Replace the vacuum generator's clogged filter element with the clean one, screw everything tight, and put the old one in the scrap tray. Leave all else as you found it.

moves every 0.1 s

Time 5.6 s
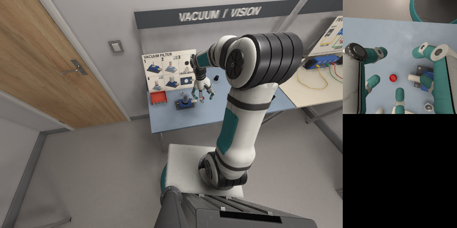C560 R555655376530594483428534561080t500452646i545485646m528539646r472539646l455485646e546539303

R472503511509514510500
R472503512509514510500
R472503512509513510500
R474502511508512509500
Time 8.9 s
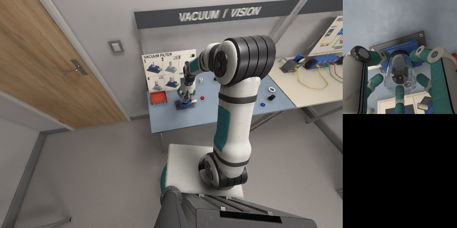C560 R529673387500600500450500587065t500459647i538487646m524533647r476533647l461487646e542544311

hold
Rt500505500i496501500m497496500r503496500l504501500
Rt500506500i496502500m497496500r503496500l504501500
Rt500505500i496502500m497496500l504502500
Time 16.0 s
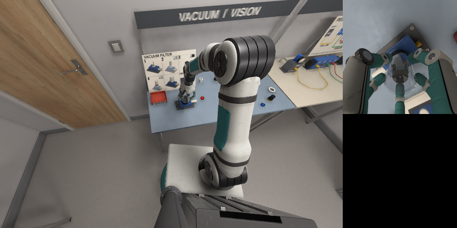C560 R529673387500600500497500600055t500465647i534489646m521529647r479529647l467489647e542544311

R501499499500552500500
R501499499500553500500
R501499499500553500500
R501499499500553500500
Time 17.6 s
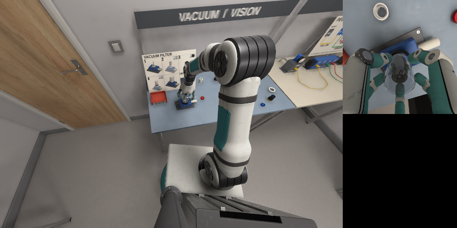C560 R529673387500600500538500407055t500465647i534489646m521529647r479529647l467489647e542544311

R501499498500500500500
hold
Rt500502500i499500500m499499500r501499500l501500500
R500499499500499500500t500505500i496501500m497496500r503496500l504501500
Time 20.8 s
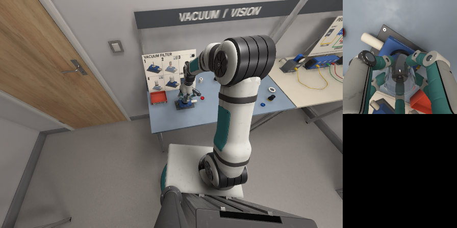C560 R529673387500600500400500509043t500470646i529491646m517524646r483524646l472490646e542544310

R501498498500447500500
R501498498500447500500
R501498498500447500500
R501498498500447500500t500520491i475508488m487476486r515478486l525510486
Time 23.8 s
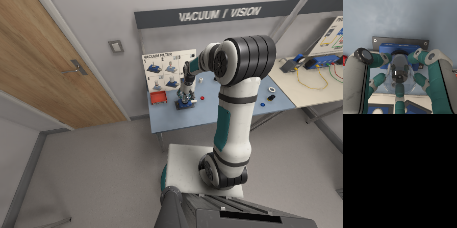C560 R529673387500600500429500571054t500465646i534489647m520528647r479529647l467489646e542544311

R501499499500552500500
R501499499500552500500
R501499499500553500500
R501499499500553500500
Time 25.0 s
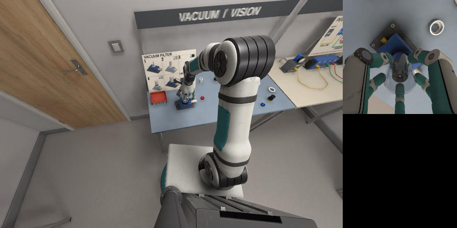C560 R529673387500600500600500498054t500465646i534489647m520528647r479529647l467489646e542544311

R500498499501552500500
R501499499501553500500
R501499499500553500500
R501499499500552500500
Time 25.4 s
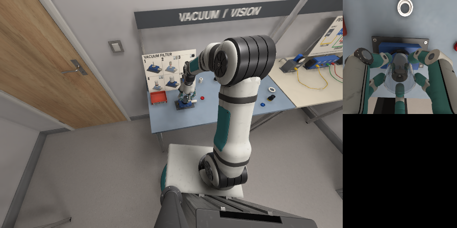C560 R529673387500600500569500428054t500465646i534489647m520528647r479529647l467489646e542544311

R501499499500549500500
R501499498500531500500
hold
R500499499
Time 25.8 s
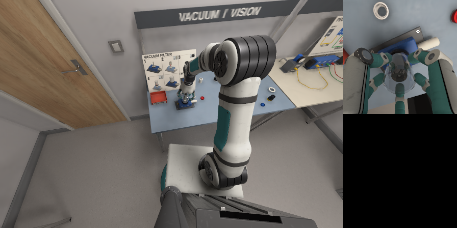C560 R529673387500600500539500408054t500465646i534489647m520528647r479529647l467489646e542544311

hold
hold
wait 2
R501500499
hold
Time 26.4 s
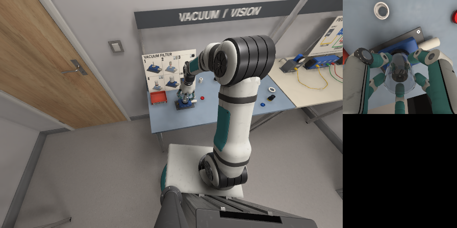C560 R529673387500600500539500408054t500465646i534489647m520528647r479529647l467489646e542544311

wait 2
Rt500503500i496501500m498497500r502497500l502501501
Rt500505500i495502500m497496500r503496500l504502501
R501499499501499500500i495502500m497496500r503496500l504502500
R501499499500498500500t500505500i499500500m497496500r503496500l505502500
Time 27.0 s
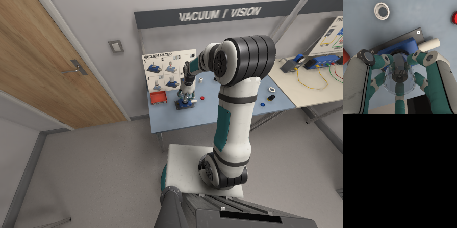C560 R529673387500600500540500408047t500468647i531490647m518525647r481526647l469490647e542544311

R501499499500497500500t500499500m500499500r501498500l501500500
R501499499500494500500t500507497i488503495m494491496r506491496l511504496
R501499499500484500500t500515493i478507490m488483490r512483490l520507490
R501499499500472500500t500521490i471509485m484477485r517478485l527510485
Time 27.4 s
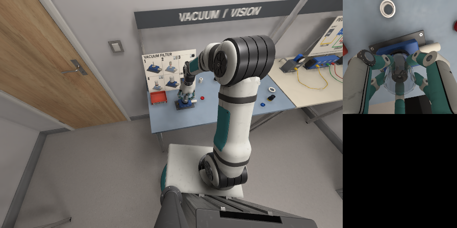C560 R529673387500600500555500417044t500469646i530491647m517524646r482524646l471490647e542544311

R501498499500460501500
R501498499500451501500t500519491i473507486r516479486
R501498498500448500500
R500498498500447500500
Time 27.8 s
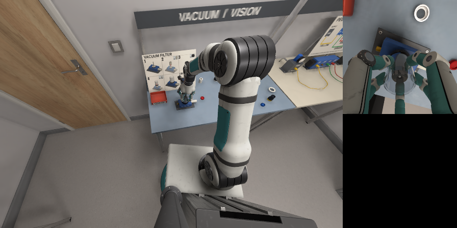C560 R529673387500600500597500474043t500470646i530491646m517524646r483524646l472490646e542544311

R500498498500447500500
R501498498500447500500
R501498498500448500500
R501498498499448500500
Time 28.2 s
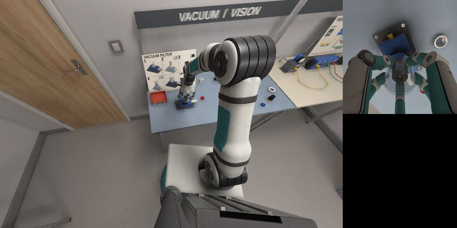C560 R529673387500600500587500550043t500470646i530492646m517524646r483524646l472491646e542544310

R500498498499447500500
R500498498500447500500
R501498498500447500500
R501498498499447500500
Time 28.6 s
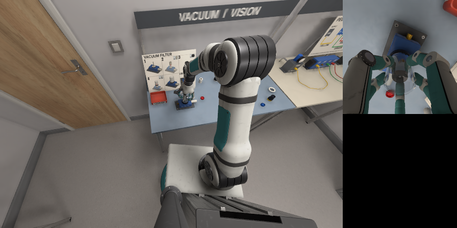C560 R529673387500600500525500597043t500470646i529492646m517524646r483524646l472491646e542544310

R501498498499447500500
R501498498500448500500
R501498498500448500500
R501498498500447500500i473506486m486477486r515478486
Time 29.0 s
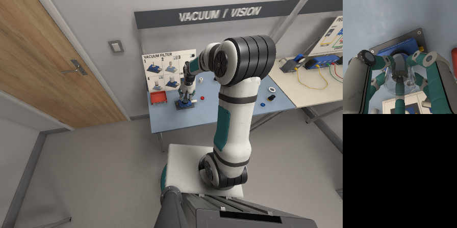C560 R529673387500600500449500586043t500470646i529492646m517524646r483524646l472491646e542544310

R501498498500447500500
R501498498500447500500
R501498498500447500500
R501498498500447500500
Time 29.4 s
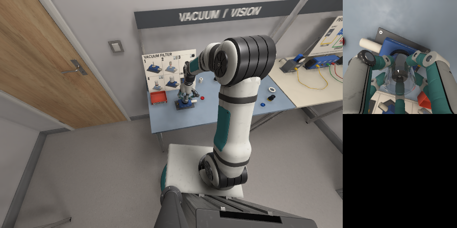C560 R529673387500600500403500524043t500470646i529491646m517524646r483524646l471491646e542544310

R501498498500448499500
R501498498500448499500
R501498498500447500500
R501498498500447500500
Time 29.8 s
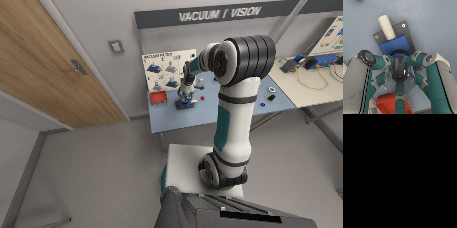C560 R529673387500600500414500449043t500470646i529491646m517524646r483524646l471490646e542544310

R501498498500447500500
R501498498500447500500
R501498498500447500500
R501498498500451500500
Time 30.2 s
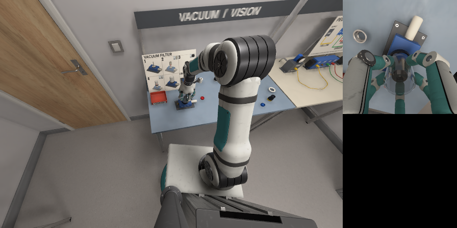C560 R529673387500600500476500403043t500470646i529491646m517524646r483524646l472490646e542544310

R501498499500469500500
hold
hold
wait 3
R501497499
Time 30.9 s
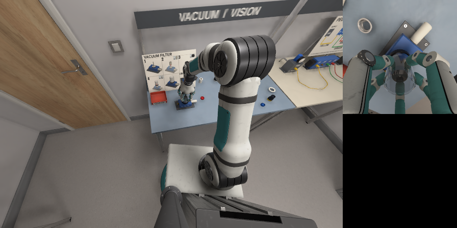C560 R529673387500600500493500400043t500470646i529491646m517524646r483524646l472491646e542544310

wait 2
Rt500510496i485503494m493488494r507488494l513505494
R501497499500501501500t500499500i499500500m500499500r500499500l501500500
Ri501500500m500501500r500501500l499500500
R501498499500502500500m500501500
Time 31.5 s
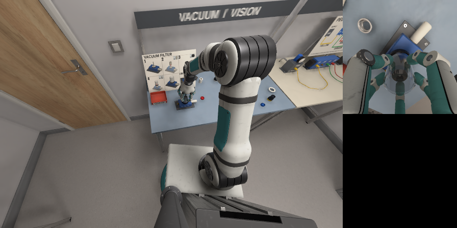C560 R529673387500600500492500400047t500468646i531490647m518525647r482526647l470490647e542544310

R501498499500503500500t500500499i500500499r500500499l500500499
R501499498500506500500t500499499i500500499m500500499r499500499l500500499
R501499498500516500500t500497499i502499499m501502499r498501499l498499499
R501499499500528500500t500497500i502499500r498502500l498499500
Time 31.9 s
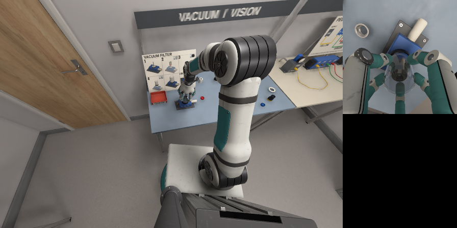C560 R529672387500600500474500403050t500466646i532490646m519526646r481527646l468490646e542544310

R501499499500540500500r499501500
R501499499500548500500t500500501m501502500r499501500l498499500
R501499499500552500500
R501499499500553500500l499500500
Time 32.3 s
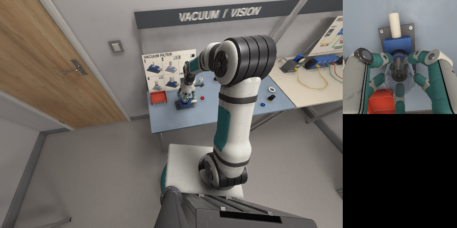C560 R529672387500600500417500444053t500465647i533489646m520528646r480528646l466489646e542544310

R501499499500553500500r499501500
R501499499500552500500
R500499499500552500500m501500501r499501501
R500499499500553500500
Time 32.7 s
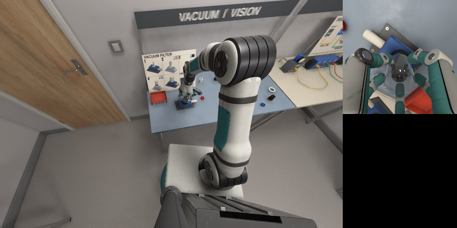C560 R529672387500600500402500519054t500465647i533489646m521529646r479529646l466489646e542544310

R501499499500553500500
R501499499500552500500
R501499499500552500500
R501499499500553500500
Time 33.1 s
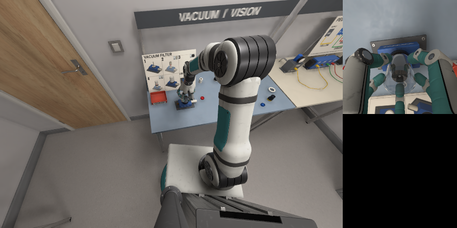C560 R529672387500600500444500583055t500465647i533489646m521529647r479529647l466489646e542544310

R501499499500553500500
R501499499500552500500
R501499499500552500500
R501499499500553500500
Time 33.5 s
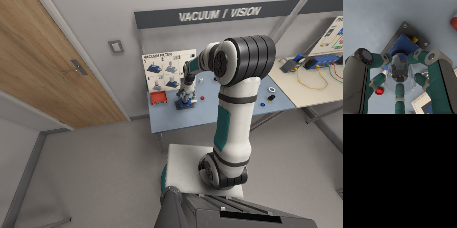C560 R529672387500600499520500598055t500465647i533489646m521529647r479529647l466489646e542544311

R501499499500553500500
R501499499501552500500
R501499499501552500500
R501498498500553500500
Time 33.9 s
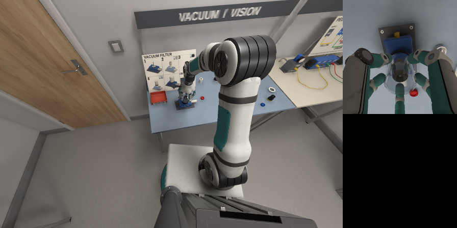C560 R529672387500600500583500555055t500465647i533489646m521529647r479529647l466489646e542544310

R501499499500553500500
R501499499500552500500
R501499499500552500500
R501499499501553500500
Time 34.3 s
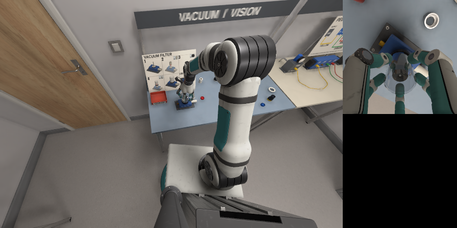C560 R529672387500600500598500480055t500465647i533489646m521529647r479529647l466489646e542544311

R501499499501553500500
R500499499500552500500
R500499499500552500500
R501499499500549500500
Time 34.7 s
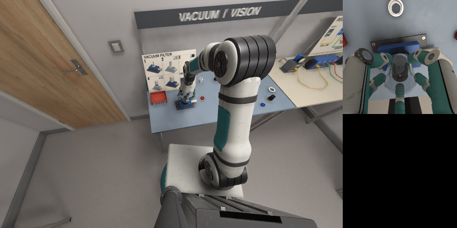C560 R529672387500600500555500417055t500465647i533489646m521529647r479529647l466489646e542544310

R501499499500531500500
R501499499
hold
hold
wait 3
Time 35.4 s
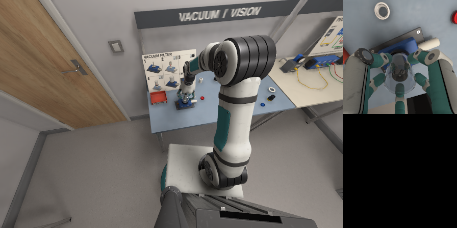C560 R529672387500600500540500408055t500465647i533489646m521529647r479529647l466489646e542544311

hold
Rt500503500i497501500m497497500r502497500l503501500
Rt500505500i496501500m496496500r503495500l504501500
R501500499500499500500t500505500i496501500m496495500l504501500
R501500499500498500500t500502500i498500500m497495500r503495500l504501500
R501499498500497500500t500499500i501500500m500499500r501499500l504501501
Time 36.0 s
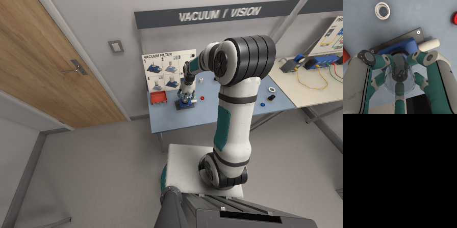C560 R529673387500600500541500409047t500468647i531490647m518525647r481525647l470490647e542544311

R501499498500494500500t500505498i494502498m496494497r505495497l505502498
R501500499500484500500t500513495i483505493m490486492r511487492l514506493
R501500499500472500500t500520491i474508487m484478486r516480487l523509487
R501499499500460501500t500521490i473508486m484477485r516478486l525509486
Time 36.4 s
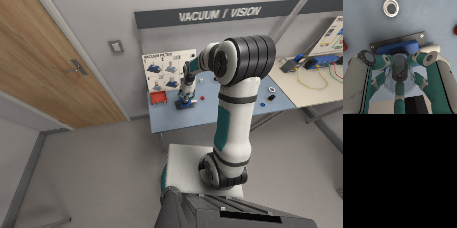C560 R529673387500600500561500421044t500469646i530491646m517524646r483524646l471490646e542544311

R501499499500452501500
R501498499500449500500l524509487
R500498498500448500500i474506487
R500498498500448500500
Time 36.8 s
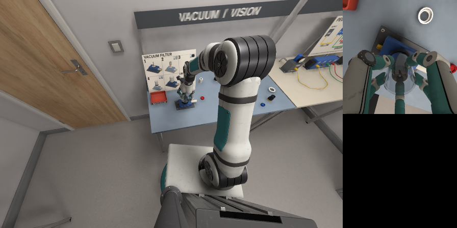C560 R529673387500600500599500483043t500470646i529492646m517524646r483524646l472490646e542544310

R501498498500448501500
R500498498500448501500
R500498498500448500500
R500498498500448500500
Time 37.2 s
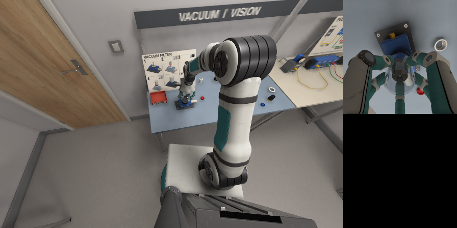C560 R529673387500600500582500557043t500470646i529492646m517524646r483524646l472491646e542544310

R500498498499448500500
R501498498499448500500
R501498498500448500500
R501498498500448500500
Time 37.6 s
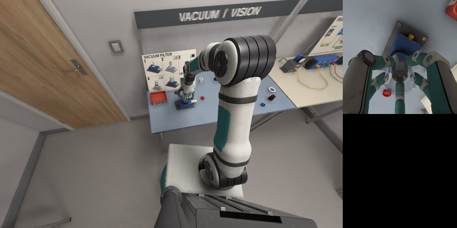C560 R529673387500600500518500598043t500470646i529492646m517524646r483524646l472491646e542544310

R500498498500448500500
R500498498499448500500
R501498498499448500500
R501498498500448500500i474505487m486476486
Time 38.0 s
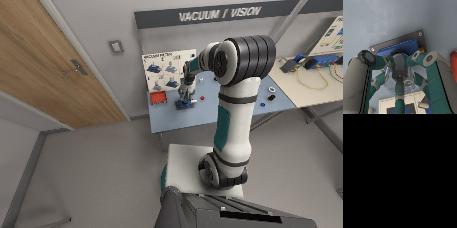C560 R529673387500600500444500583043t500470646i529492646m517524646r483524646l472490646e542544310

R501498497500448500500
R501498498500448500500
R501498498500448500500
R501498498500448500500
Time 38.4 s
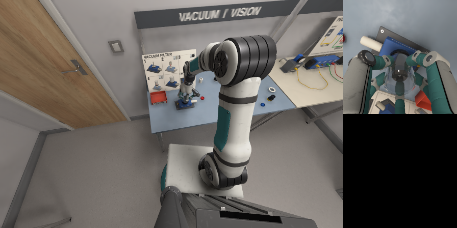C560 R529672387500600500402500520043t500470646i529491646m517524646r483524646l472490646e542544310

R501498498500448500500
R501498498500448500500
R501498498500449500500
R501498498500449500500
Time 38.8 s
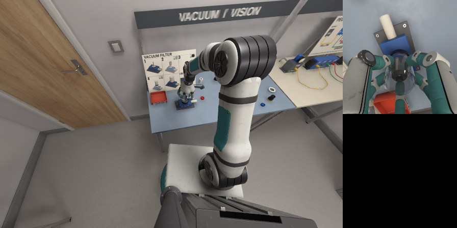C560 R529672387500600500416500446043t500470646i529491646m517524646r483524646l472491646e542544310

R501499499500448500500i473505486m485477486r514478487l524509487
R501499499500448500500
R501498499500463500500
R501496499
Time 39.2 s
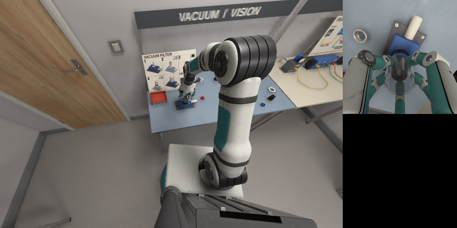C560 R529672387500600500470500404043t500470646i529491646m517524646r483524646l472491646e542544310

R501496499500497500500
hold
hold
R501492499
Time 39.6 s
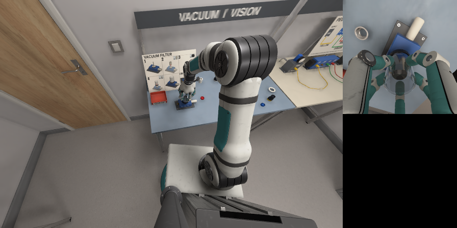C560 R529671387500600500473500404043t500470646i529491646m517524646r483524646l472491646e542543310

R501483499
R501473499
R500466498
R497462493500504500500
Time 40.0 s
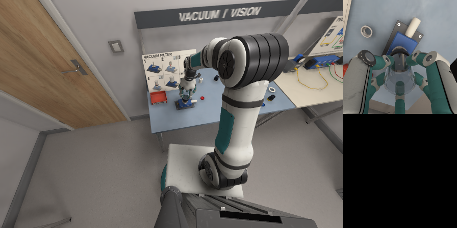C560 R529661387500600500473500404043t500470646i529491646m517524646r483524646l472491646e543540304

R493465486500508500500
R488480477500512500500r513477487
R485494471500516500500
R483502469500518500500
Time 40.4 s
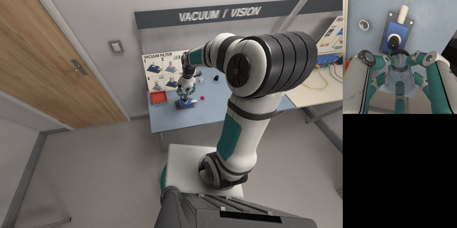C560 R523652379500600500457500410043t500470646i529491646m517524646r483524646l472491646e543535294

R483505470500518500500
R485511474500518501500
R488517477500518501500
R490522480499517500500
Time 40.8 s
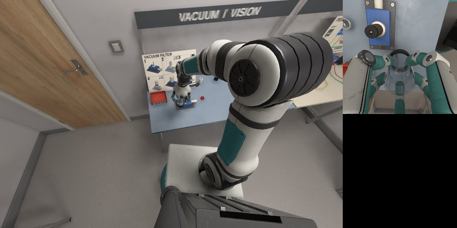C560 R517657368500600501434501425043t500470646i529491646m517524646r483524646l472491646e541533289

R490523482499517500500
R491522483500516500500
R493521485500514500500
R495523488500510501500
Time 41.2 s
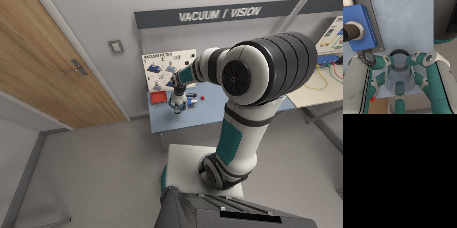C560 R512667360501600500418501443043t500470646i529491646m517524646r483524646l472491646e539534292

R497526492500507501500
R499525496
R500522498
R501518499
